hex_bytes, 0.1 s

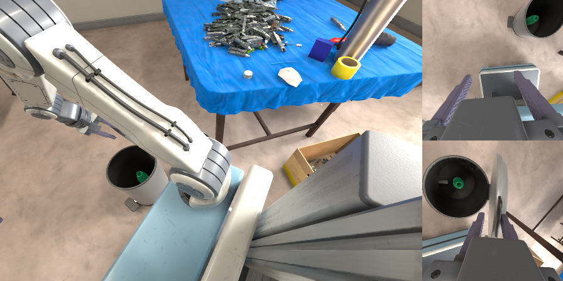R -379 543 396, 23 93 30, 54 -38 75, 30. L -420 336 8, 0 100 0, 46 0 89, 80. Camera 1134, 0 84 55, 100 0 0

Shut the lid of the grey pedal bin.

7F96F381073681780B58C800800800800800800000
